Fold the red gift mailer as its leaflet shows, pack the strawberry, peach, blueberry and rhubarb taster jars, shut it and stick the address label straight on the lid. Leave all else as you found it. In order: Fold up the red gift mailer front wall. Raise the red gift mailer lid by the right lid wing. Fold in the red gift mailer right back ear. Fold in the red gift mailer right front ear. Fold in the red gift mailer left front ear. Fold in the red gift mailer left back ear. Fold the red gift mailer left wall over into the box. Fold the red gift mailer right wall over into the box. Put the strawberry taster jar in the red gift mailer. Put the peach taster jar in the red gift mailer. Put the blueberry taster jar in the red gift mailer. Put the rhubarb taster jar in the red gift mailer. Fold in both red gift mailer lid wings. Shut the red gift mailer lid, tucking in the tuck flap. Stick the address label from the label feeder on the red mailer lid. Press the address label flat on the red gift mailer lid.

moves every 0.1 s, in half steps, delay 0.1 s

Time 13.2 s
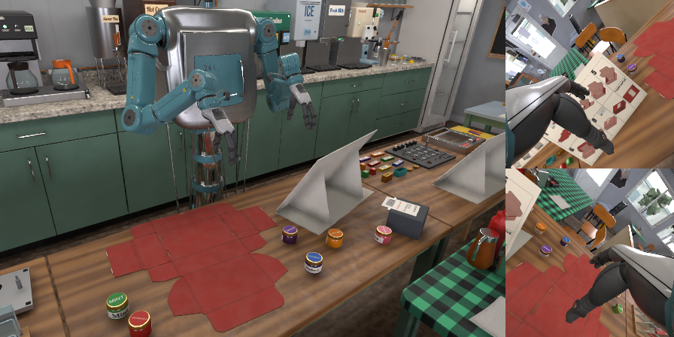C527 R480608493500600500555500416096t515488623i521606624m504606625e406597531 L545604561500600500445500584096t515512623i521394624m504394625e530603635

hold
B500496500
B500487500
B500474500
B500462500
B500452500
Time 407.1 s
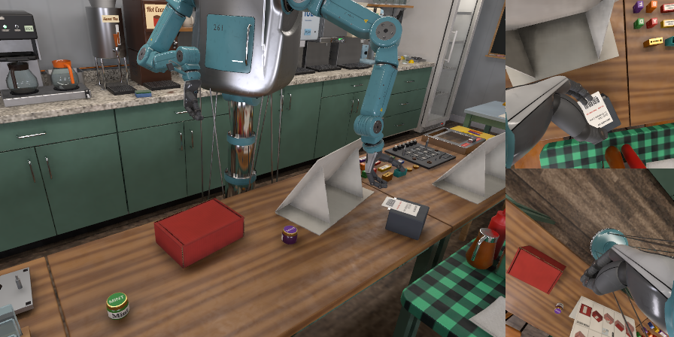C527 R453599547546550427473587542000t514547622i521550625m505548624e394562625 L622635514585551488546416470065t515493624i521413626m504412625e601524537

R500538500e498544498 L500538500e504538500
R500530500e499540494 L500528500e506528501
R500516500 L500516500
L500506500
hold
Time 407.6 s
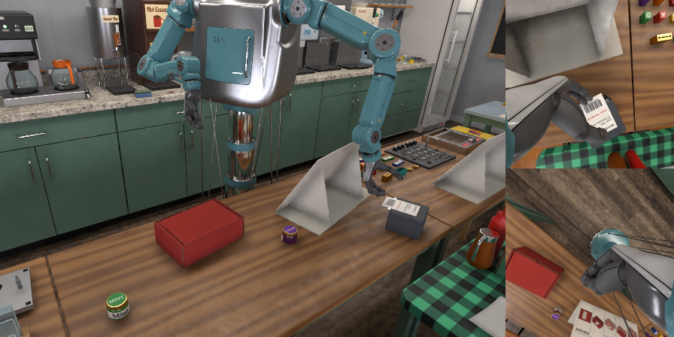C527 R453606547546550427473587542000t514547622i521550625m505548624e394572624 L622642514585551487546416470065t515493624i521413626m504412625e602532537

hold
hold
hold
L500514500t500506500i500495500m500495500
L500526500t500503500i500498500m500498500
L500532500t500507500i500493500m500494500
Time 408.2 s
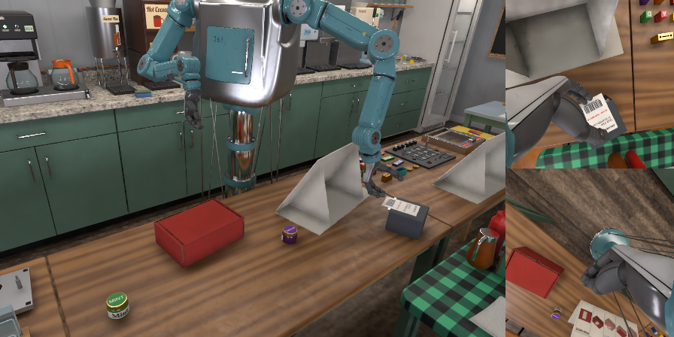C527 R453606547546550427473587542000t514547622i521550625m505548624e394572624 L622644514585551488546416470071t515496624i521410626m504410625e602533537

L500532500t500502500i500498500m500498500
L502534500t500505500i500495499m500495500
L502534500t500502500i500498499m500498500
L500532500t500503500i500497500m500497500
L500532500
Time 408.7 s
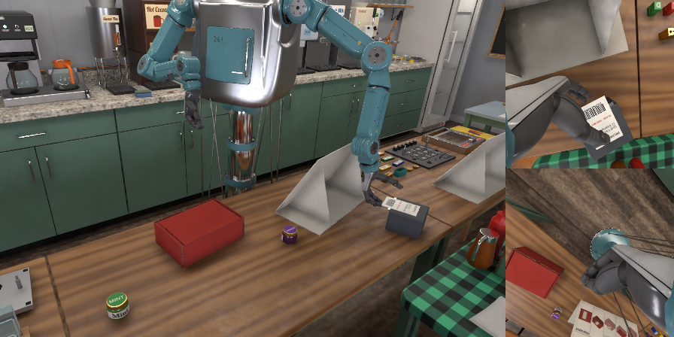C527 R453606547546550427473587542000t514547622i521550625m505548624e394572624 L623652514585551488546416470081t515501624i521405625m504405625e598542538

L500532500
L500530500
L500518500
hold
hold
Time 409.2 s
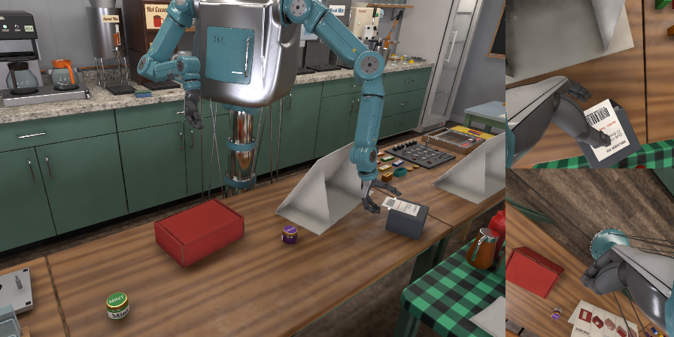C527 R453606547546550427473587542000t514547622i521550625m505548624e394572624 L623659514585551487546416470084t515503624i521404625m504404625e593549539

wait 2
Lt500495500i500503500m500503500
L502500500t500493500i500505500m500505500
Li500505500m500505500
Lt500494500i500505500m500505500
Lt500494500i500505500m500505500
Lt500494500i500505500m500505500
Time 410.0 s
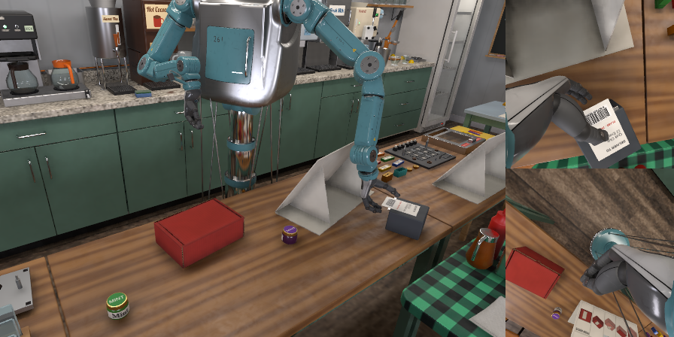C527 R453606547546550427473587542000t514547622i521550625m505548624e394572624 L623659514585551487546416470069t515495624i521410625m504410625e593549539

Lt500494500i500505500m500505500
Lt500495500i500505500m500505500
Lt500496500i500505500m500505500
Lt500496500i500505500m500505500
Lt500496500i500505500m500505500
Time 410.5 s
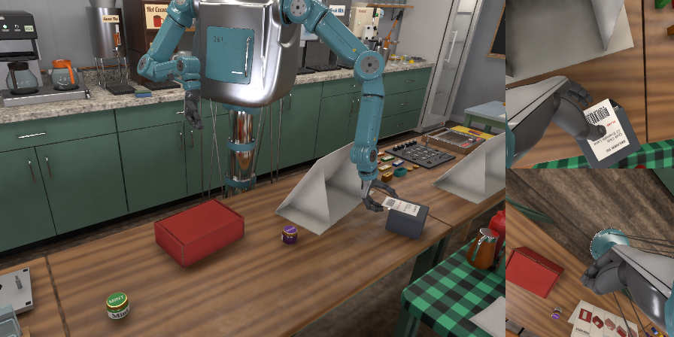C527 R453606547546550427473587542000t514547622i521550625m505548624e394572624 L623659514585551487546416470053t515487624i521418625m504418625e593549539

L498500500t500496500i500505500m500505500
Lt500497500i500505500m500505500
Lt500497500i500505500m500505500
Lt500497500i500505500m500505500
Lt500496500i500505500m500505500
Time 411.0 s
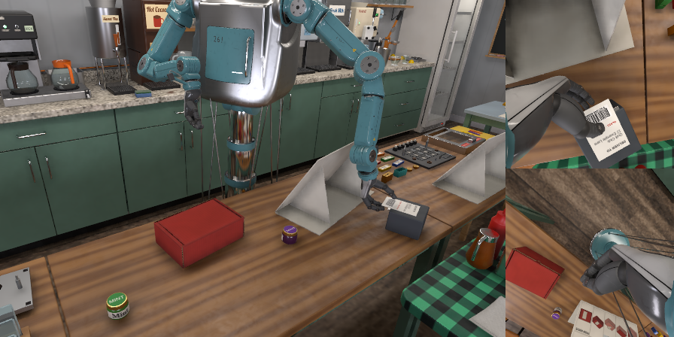C527 R453606547546550427473587542000t514547622i521550625m505548624e394572624 L623659514585551487546416470040t515482624i521426625m504426625e593549539

Li500505500m500505500
Lt500496500i500505500m500505500
Li500505500m500505500
Lt500496500i500505500m500505500
Lt500496500i500505500m500505500
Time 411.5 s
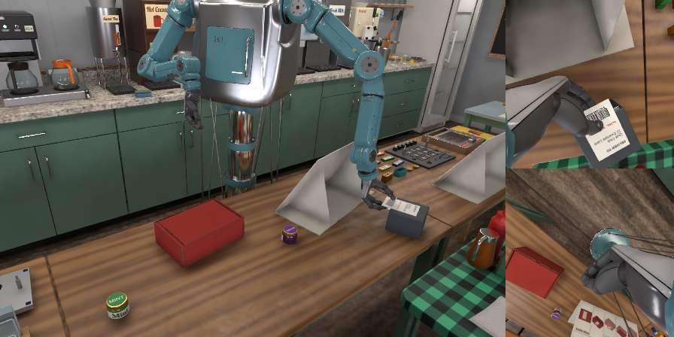C527 R453606547546550427473587542000t514547622i521550625m505548624e394572624 L623659514585551487546416470027t515477624i521434625m505434625e593549539

Lt500496500i500505500m500505500
Lt500496500i500505500m500505500
Lt500496500i500506500m500505500
Lt500496500i500506500m500505500
Lt500496500i500506500m500505500
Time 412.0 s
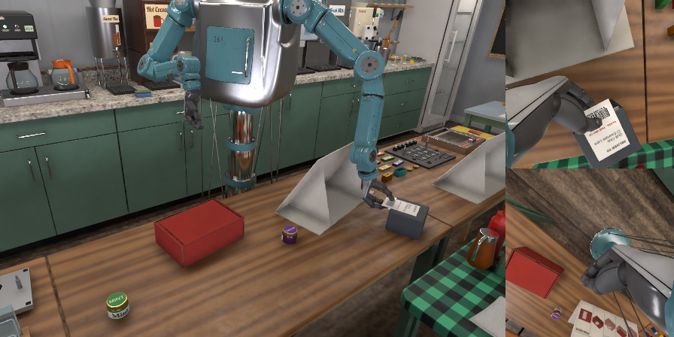C527 R453606547546550427473587542000t514547622i521550625m505548624e394572624 L623659514585551487546416470014t516471624i521442626m505442625e593549539

Lt499496500i500506500m500505500
Lt499496500i500500499m500505500
Lt500495500
Lt500495500
Lt500495500
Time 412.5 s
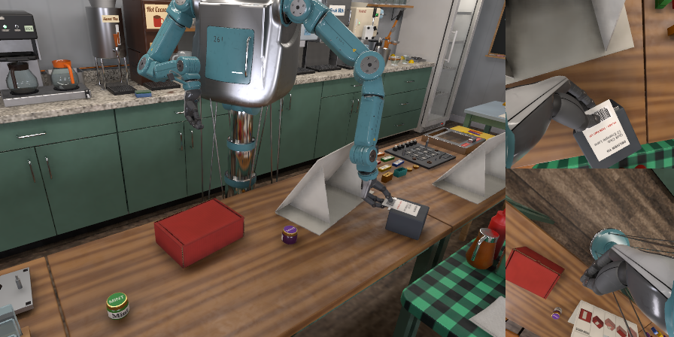C527 R453606547546550427473587542000t514547622i521550625m505548624e394572624 L623659514585551487546416470002t515465624i521446625m505449625e593549539

Lt500495500
Lt500499500
Lt501490496i499506498m500504498
Lt502479491i499514495m500508496
L500498500t503473487i499518492m500511494
L500494502
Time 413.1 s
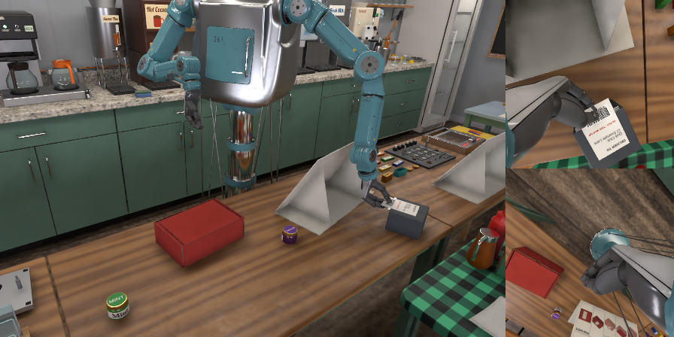C527 R453606547546550427473587542000t514547622i521550625m505548624e394572624 L623659514585551487546416470000t516459623i522446625m504450625e593549539

L498492502t502474488i496517492
L498488500t499474487i492515492m503510494
L500484500t500476488i495517491m503511493
L500480500t502479489i502519491m504514491
L500476500498500500500
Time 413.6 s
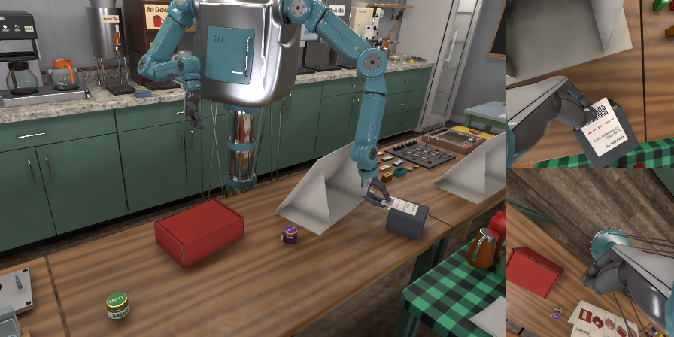C527 R453606547546550427473586542000t514547622i521550625m505548624e394572624 L623656515585551488546417469000t514455622i517445625m500446627e595547539

L500470500t503481491m504519488
L498468502
L498472500t501479490m501514492
L500472498
L500470500
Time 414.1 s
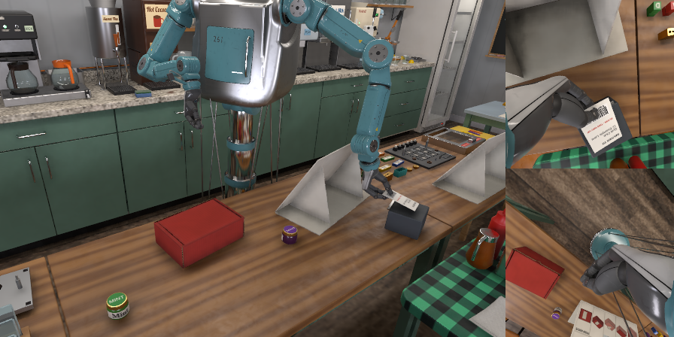C527 R453606547546550427473587542000t514547622i521550625m505548624e394572624 L622649514585551487546416470000t516457623i520447625m504450625e599541538

L500468502
L500464502
L500470500
hold
L500498500
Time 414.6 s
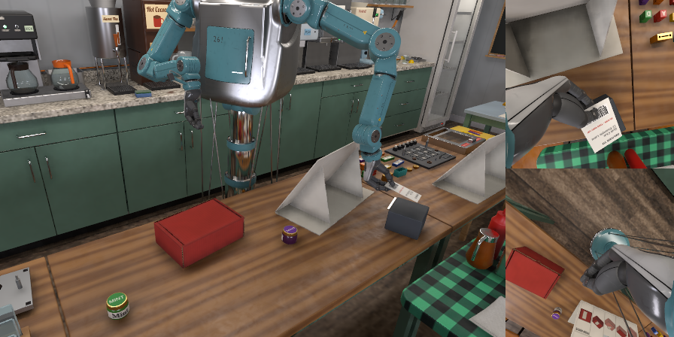C527 R453606547546550427473587542000t514547622i521550625m505548624e394572624 L622641514585551487546416470000t516457623i520447625m504450625e602532537

hold
Lt499479490
L500494500
R497500494502498500500 L499460494
R493502487504498500500 L499424490
R492502485504498500500 L497406488
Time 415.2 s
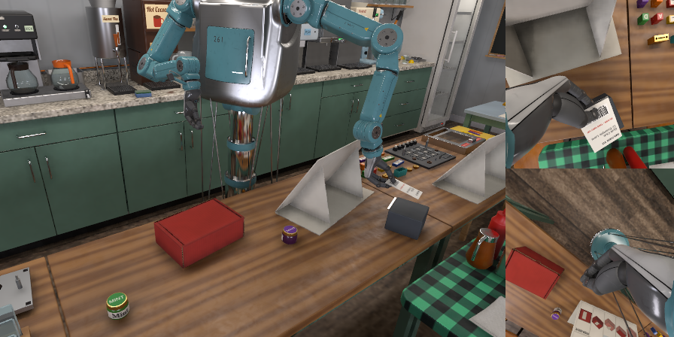C527 R453606547547551428472586543000t514547622i521550625m505548624e394571624 L622636514585551487546416470000t516457623i520447625m504450625e603529537

R490502485504498500500 L495406487
R490502483504496500500 L488408485502506500500
R490502483504496500500 L480412480502512500500
R490504485504498500500 L474416475502516498500
R490502485506498503500 L471422471500520498500
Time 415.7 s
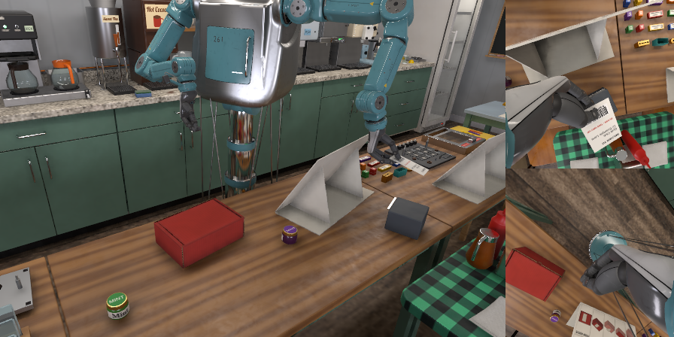C527 R451607543549553431471585545000t514547622i521550625m505548624e393570620 L619612509584551482544416467000t516457623i520447625m504450625e606507535

R490502485506496503500 L456442461500524498500
R490502483504496500500 L439462451502530498500
R490502483504498500500 L429472446502532496500t498479491m501513492
R492502483504498500500 L427474446502532496500
R492502485504498500500 L423478450500532498500
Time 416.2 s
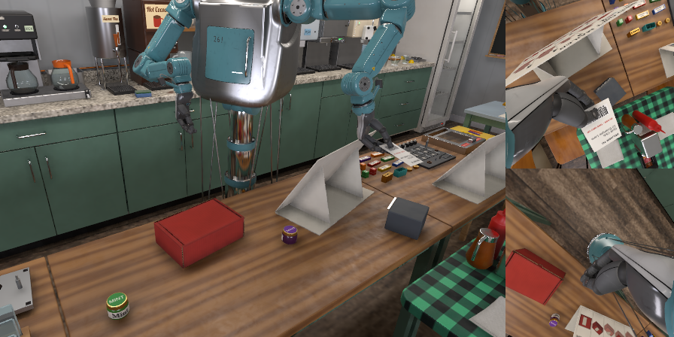C527 R448608539550557435469582548000t514547622i521550625m505548624e393569615 L604599497578550463533416457000t516457623i520447624m505450625e605501535

R490504485504496500500 L420484455500530498500
R490504485504496500500 L418490461500528498500
R490502483504498500500 L417496465500528498500
R492502483504498500500 L415498467500528498500
R492502483506496503500 L413500469500526498500
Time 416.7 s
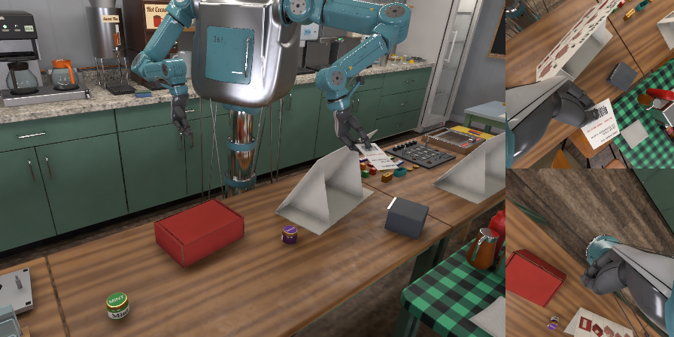C527 R445608535551559438468580550000t514547622i521550625m505548624e392568611 L583596486566549444519416449000t516458623i520447624m506450625e604515533

R490502483 L410500473500526498500
R490504483504498500500 L410500473500526498500
R492504485504498500500 L408502474500526498500t498478489i499516492
R492502485504496500500 L408506480500526498500
R492502485504496500500 L406510494500524498500
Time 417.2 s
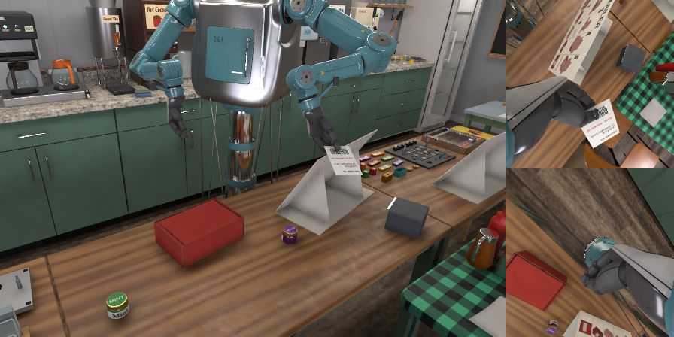C527 R443609530552562442465578552000t514547622i521550625m505548624e393566607 L559596479552549430505417445000t516458623i523448624m506450625e594535528

R492502485504498500500 L405514508500522498500i496514493
R490502485504498502500 L404516514500522498500
R490502485506498501500 L406516514500522498500
R490502483506496501500 L408516513500522500500t500478490i502516492
R490502483 L410518513502522500500
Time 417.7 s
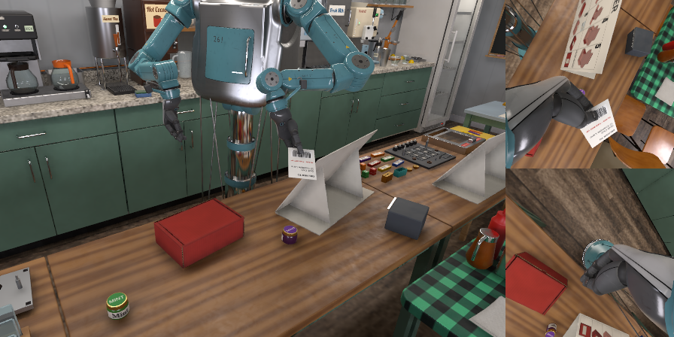C527 R441610527553565446464575555000t514547622i521550625m505548624e393565602 L533600480538548421492417445000t514458623i517448624m505450625e578550523

R492504485504498500500 L410518515502522498500
R490502483504498500500 L408516517500522498500i498513494
R490502483504496502500 L408518517500522498500
R492502483504496502500 L410518517502522500500
R492502483504498500500 L417518527502520500500
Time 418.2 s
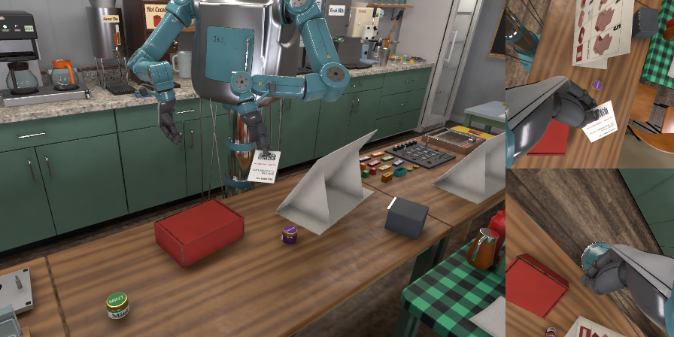C527 R438611522554567450461573556000t514547622i521550625m505548624e394563598 L509604484523549416480418447000t515459624i524449624m506450625e560558521

R492502485504498500500 L423516540500516500500t500476489i496511494m499514491
R490502485504498500500 L426516553500514500500
R490502483504496500500 L425516561500514500500
R490504483506496501500 L427516565502514500500t501477489i498514493
R490504483 L427516565502514500500
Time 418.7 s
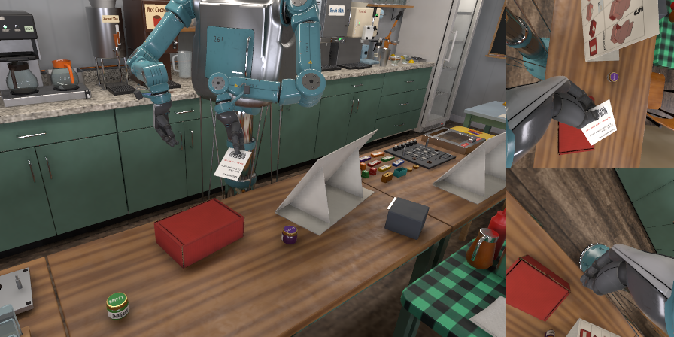C527 R436612518555569454459571558000t514547622i521550625m505548624e395561593 L488609496511549414473418450000t515459623i520448624m505450625e544564523

R490504485504498502500 L429514563500514498500
R492504485504498502500 L429514563500514500500i503516492m500512492
R492502485504496500500 L427514563502514500500
R490502483504496500500 L427518563502514500500
R490502485506498501500 L427516563502514500500
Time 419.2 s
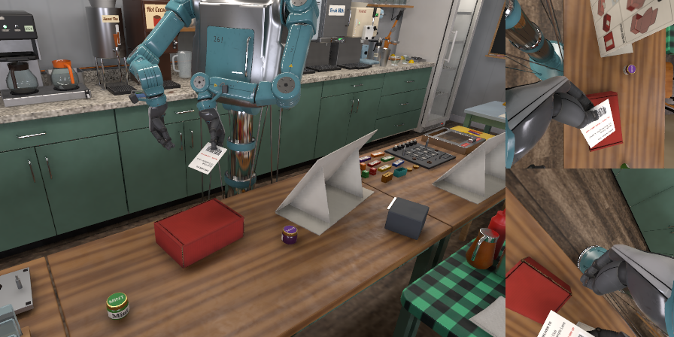C527 R433613514556572459457568560000t514547622i521550625m505548624e397558588 L469612513500550413466419453000t514459623i518448624m505451624e527568529

R492502485504498500500 L433514559500512500500i501515493
R495502491502498502500 L458508538500508498500
L484504514
Lt500476489i497512494
Li497510495
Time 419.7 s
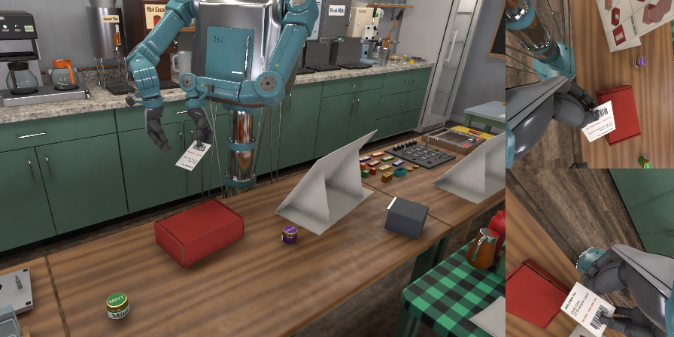C527 R432613512556573461456566561000t514547622i521550625m505548624e398556585 L458615523495550413462419456000t515459624i523450624m505451624e515568536

hold
Li498513494
hold
R498500500
Li502516492
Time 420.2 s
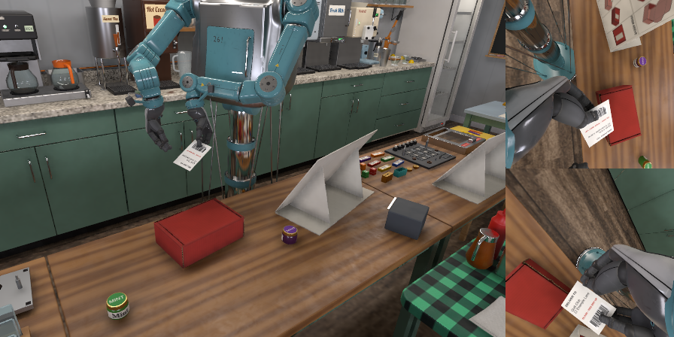C527 R432613512556573461456566561000t514547622i521550625m505548624e398556585 L458615523495550414462419455000t514459623i517448624m504451624e515568536

hold
hold
B501498502
B502495507
B505490515
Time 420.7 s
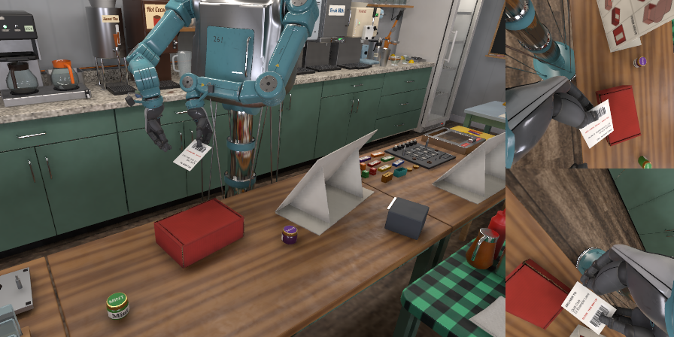C527 R431613512556573461455566560000t514547622i521550625m505548624e398556584 L458615523495550414462419455000t514459623i517449624m504451624e515568536

B507484523
B510478530
B512474537
B515469544
B517465551
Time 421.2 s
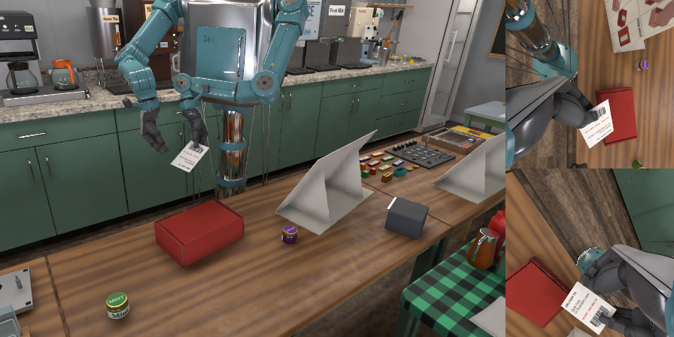C527 R430613506560573468449566555000t514547622i521550625m505548624e390556576 L455615520504550414467419451000t514459623i517449624m504451624e511568539

B519461557
Lt501476489i503517492m501511494 B521458563
B523454568
B525451572
Lt501476489i502516492m503509495 B527449575
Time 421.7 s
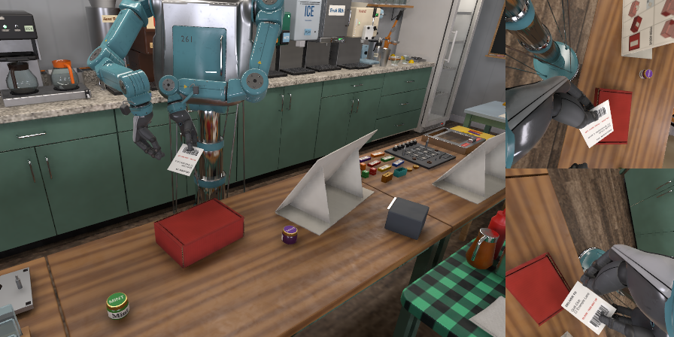C527 R430613495566573482438566542000t514547622i521550625m505548624e375556554 L451615514524550417480419445000t514459623i518449624m502452624e501568545

B528447578
Lm502511494 B528445580
Lm499513492 B529444582
B529444583
L500500498i502516492m502510494 B530444583
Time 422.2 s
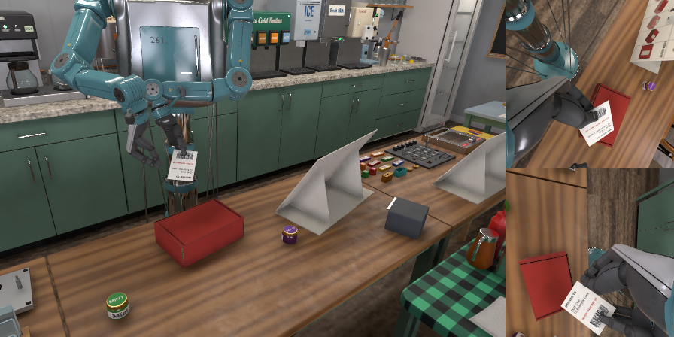C527 R433613479568573503428566521000t514547622i521550625m505548624e363556520 L447615504548550428497419441000t513459624i517449624m503451624e486568549

B529445582
Li501514493m500512493 B529446581
Li499509496m497515490 B528447579
R502500500 Li498507497m497516490 B526448576
B524451572
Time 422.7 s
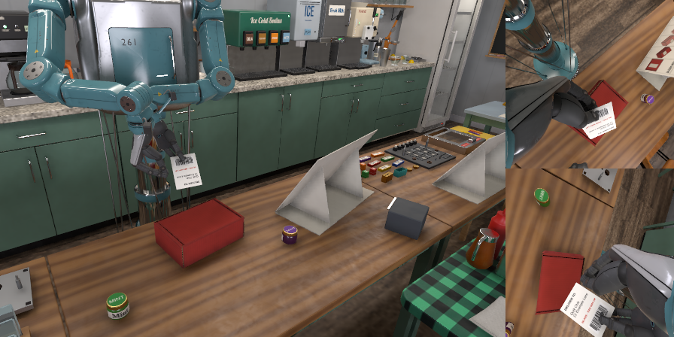C527 R441613465564573524425566498000t514547622i521550625m505548624e362556483 L448615493568550446515419443000t514460624i523450624m506450625e471568548

Li498509496m500513492 B523454568
Li498510494 B522457563
B520461557
Li499511495m501511493 B517465551
Li499512495 B515469545
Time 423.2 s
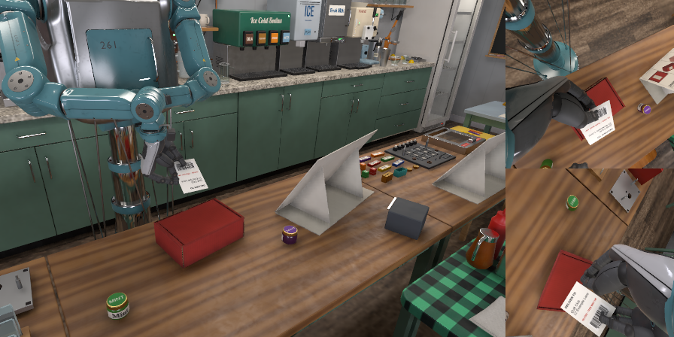C527 R450613457556573538428566480000t514547622i521550625m505548624e370556454 L450615485579550464528419448000t514459624i521448624m504451625e459568544

B512474538
Lt501476489i498511495m500514492 B510479531
B507484524
Lt502476489i499513494m500513492 B505489516
B502494508
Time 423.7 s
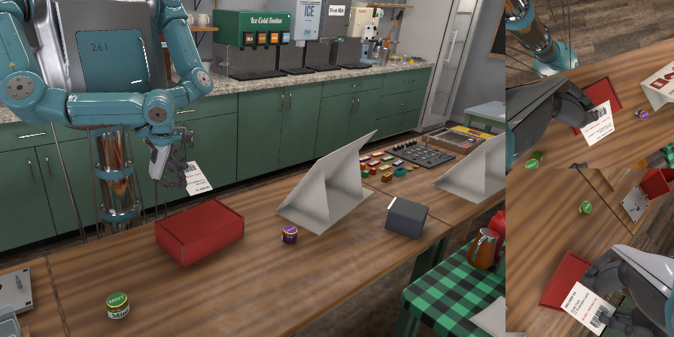C527 R456613453551573545430566472000t514547622i521550625m505548624e377556439 L452615482583550474534419452000t514459624i520448624m504451625e453568540

Li500514493m501511493
hold
hold
Li499512494m500513492
hold
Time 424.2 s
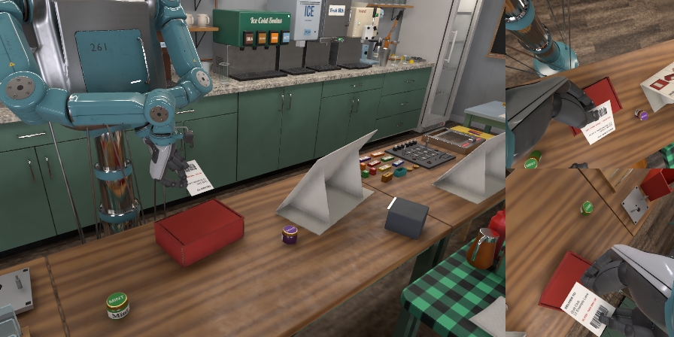C527 R456613453551573545431566471000t514547622i521550625m505548624e378556438 L452615482583550475534419453000t514459624i520449624m506451625e452568540

hold
Li501516492m502510494
Lm502508495
hold
Li499512494
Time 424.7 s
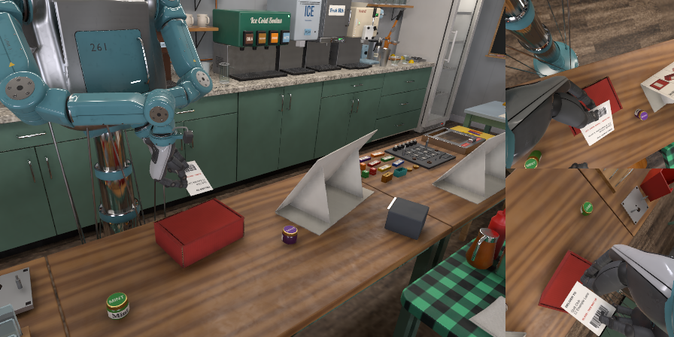C527 R456613453551573545431566471000t514547622i521550625m505548624e378556438 L452615482583550475534419453000t514459624i522449624m503451624e452568540

R500502500 L500502500i498510495m502510494
R500510500e501500490 L500510500e504508498
R500526500e504508482 L500526500e506520497
R500542498e504520482 L500542500i499513494m502511494e509534495
R500552500e503530486 L500552500e507540495
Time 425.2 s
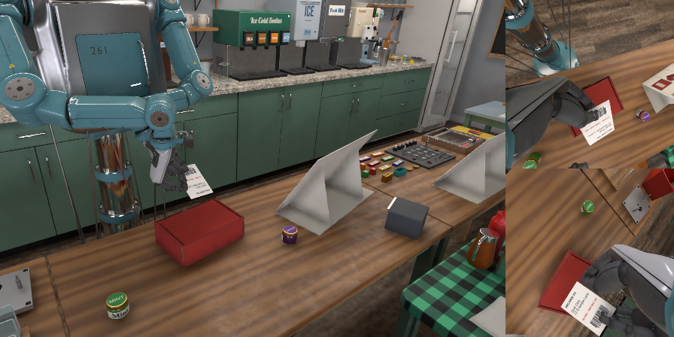C527 R456617453551573545431566471000t514547622i521550625m505548624e378557436 L452619482583550475535419453000t514459623i520448624m503451625e452570540

R500554500e503532488 L500554500i500515493e506542497
R500546500e503532488 L500546500e506540497
R500542500e503534490 L500542500e506540497
R500540500e503534490 L500540500e506540497
R500540500e503534488 L500540500t501476489m503509495e506540497
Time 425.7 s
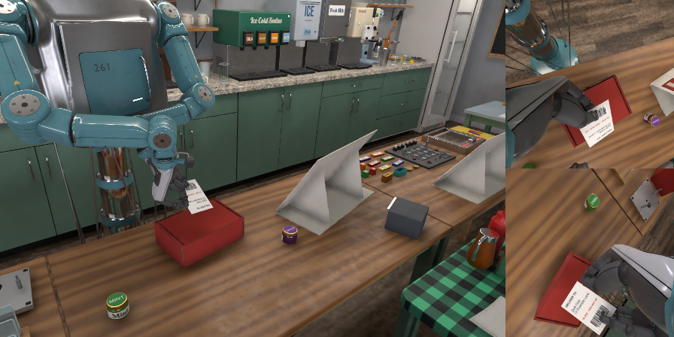C527 R456630453551573545431566471000t514547622i521550625m505548624e379565433 L452631482583550475534419452000t514459623i519448624m502451624e454581539

R500538500e503532486 L500538500e509540495
R500530500e502530484 L500532500m501511493e511538493
R500516500 Lm498515490
hold
Lm499513491
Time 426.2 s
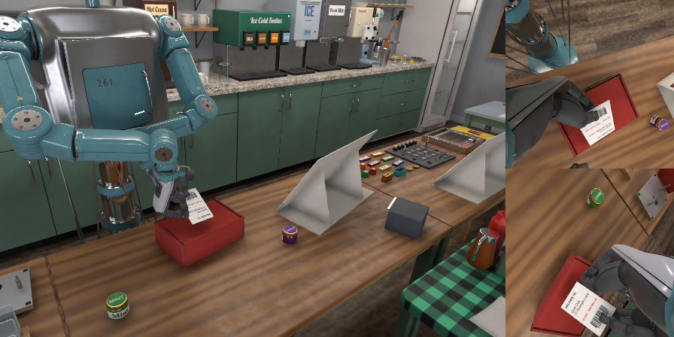C527 R456637453551573545431566471000t514547622i521550625m505548624e379573430 L452638481583550475534419452000t514459624i519449624m506451624e456590537

L500502500m500512492
hold
Lm500511493
R502502502 L500504500
R507510509 L500510500498500496500
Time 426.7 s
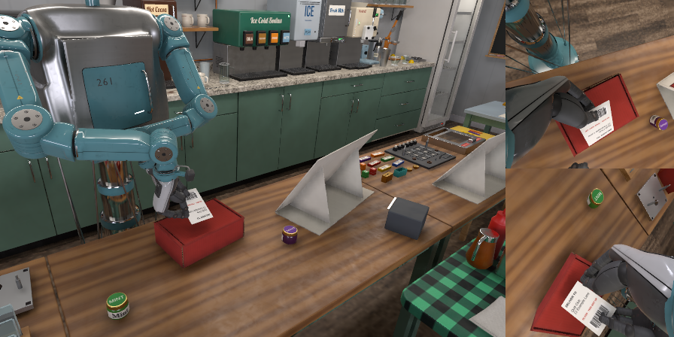C527 R456637453551573545431566471000t514547622i521550625m505548624e379572430 L452639481583550475534419453000t514459624i519449624m506451624e456590537

R512516515 L500516500499498494500m499514491
R514518520 L500518498497498492500
R514518520 L498518498497498492500
R514518520 L498518500497500494500t502475488m500511493
R514518520 L500518500499500494500
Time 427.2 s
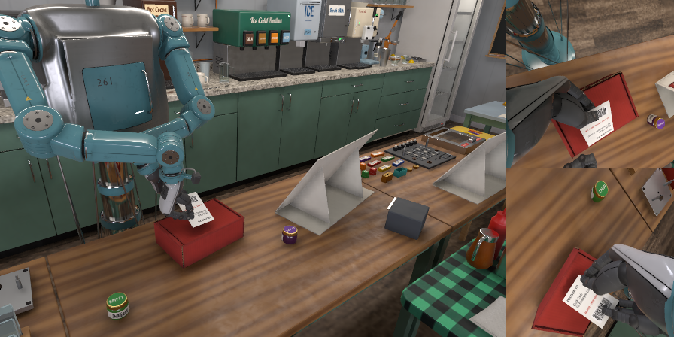C527 R459641457551573545431566471000t514547622i521550625m505548624e383574434 L452642481586544475530416455000t514459624i519449624m504451624e454590537

R516518520 L500518498499498494500
R514520520 L498518496497498492500m499514492
R514518520 L498518496497498492500
R514518520 L498520498499500494500
R514516518 L498518498499500494500m500511493
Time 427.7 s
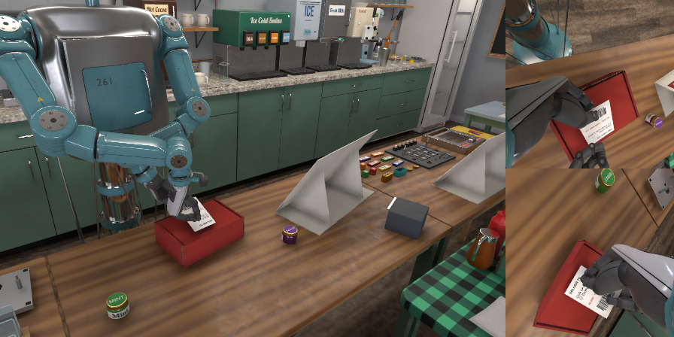C527 R463646463551573545431566471000t514547622i521550625m505548624e387575439 L452647480589538475525413457000t514459624i519449624m505451624e451591536

R513514513 L498516498497498494500
R507508507
Lm499514492
hold
hold
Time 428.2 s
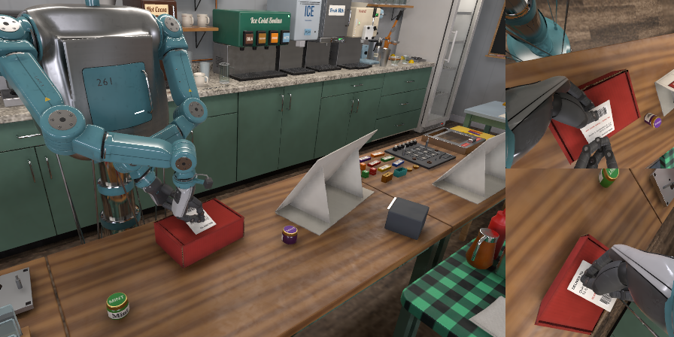C527 R465648465551573545431566471000t514547622i521550625m505548624e390576443 L451649480591534475522412458000t514459624i519449624m505451624e448592535

R500508500 L502502502500502500500m500512493
R502514502 L502506502500504500500
R504518504 L502508502m500511493
R504518504 L500506500500502500500
R502518502 L500504500
